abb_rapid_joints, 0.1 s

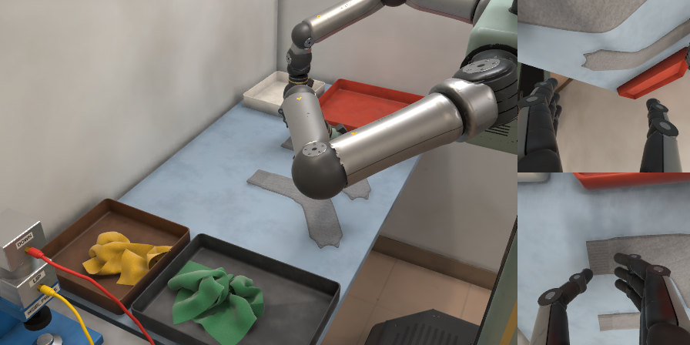R joints 95 17 -126 66 -60 18 -38, 639 -181 73, 0 0 -100, -100 0 0, 31, tips 0 -25 145, 23 24 147, 0 24 147, -23 24 147. L joints 67 53 -79 119 -58 13 -74, 397 60 163, -18 -65 -74, 71 -61 36, 126, tips 0 76 145, 23 -74 147, 0 -74 147, -23 -74 147. Torso joints 780. Base. Camera 18 1227 933, 39 -73 -56, -88 -47 0
T_ROB_R: MoveAbsJ [95.3,17.2,-125.9,66.3,-59.5,17.8,-37.8], vmax, fine, tool0;
T_ROB_R: g_MoveTo 31.3;
T_ROB_R: Set_thumb [0.0,-25.4,145.0];
T_ROB_R: Set_index [23.0,23.6,146.7];
T_ROB_R: Set_middle [0.0,23.6,146.7];
T_ROB_R: Set_ring [-23.0,23.9,146.5];
T_ROB_L: MoveAbsJ [67.1,53.5,-79.2,119.5,-58.2,12.9,-74.2], vmax, fine, tool0;
T_ROB_L: g_MoveTo 126.1;
T_ROB_L: Set_thumb [0.0,75.7,144.9];
T_ROB_L: Set_index [23.0,-74.1,146.5];
T_ROB_L: Set_middle [0.0,-74.1,146.5];
T_ROB_L: Set_ring [-23.0,-74.1,146.5];
Set_torso [779.7];
Set_base [0.0,0.0,0.0];

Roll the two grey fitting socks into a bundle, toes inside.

T_ROB_R: MoveAbsJ [95.5,17.3,-125.9,66.5,-59.7,17.8,-37.8], vmax, fine, tool0;
T_ROB_R: g_MoveTo 31.7;
T_ROB_R: Set_thumb [0.0,-25.8,145.1];
T_ROB_R: Set_index [23.0,23.9,147.0];
T_ROB_R: Set_middle [0.0,23.9,147.0];
T_ROB_R: Set_ring [-23.0,23.7,147.0];
T_ROB_L: MoveAbsJ [73.6,44.8,-85.2,118.6,-59.3,11.3,-68.2], vmax, fine, tool0;
Set_torso [777.7];
Set_base [0.1,0.2,0.0];
